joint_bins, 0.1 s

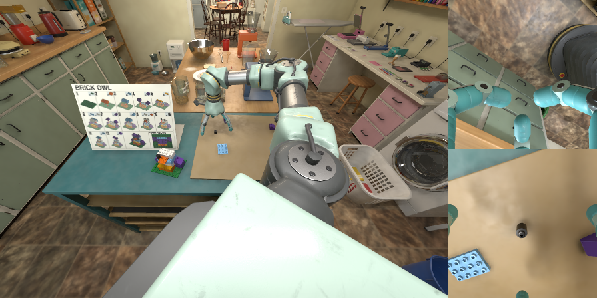R joints 89 73 -101 90 -118 93 -89, 447 -507 926, 0 0 -100, -21 -98 0, 142, tips 0 -82 147, 71 41 147, -70 41 147. L joints 123 79 -108 117 -122 125 -84, 361 425 1093, -1 0 -100, 21 -98 0, 27, tips 0 22 133, 18 -11 133, -18 -10 133. Torso joints 404. Base. Head -54 50. Camera 70 -62 1435, 38 -52 -77, -81 -59 0

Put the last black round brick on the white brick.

126 127 128 127 129 125 129 223 128 131 128 125 126 128 131 126 128 128 128 128 128 128 128 128 48 128 128 128 128 128 128 128 128 128 128 128 128 128 128 128
